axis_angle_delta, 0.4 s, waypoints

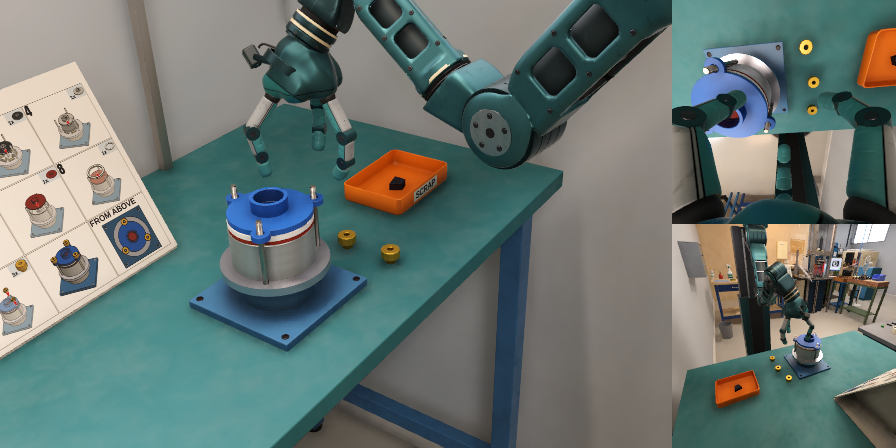R 553 2 1032, 1 1 -100, -58 -81 -1, 91, tips 0 -57 152, 45 26 152, -45 26 152. Base. Camera -68 735 1494, 54 -67 -51, -80 -59 -6

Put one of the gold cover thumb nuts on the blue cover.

position: -0.2 -5.3 -4.5; rotation: -0.07 0.03 -1.00 6.0; gripper: 6.0; thumb: 0.0 1.4 0.0; index: -1.6 -1.0 0.0; middle: 1.6 -1.0 0.0
base: 0.0 0.0 0.0
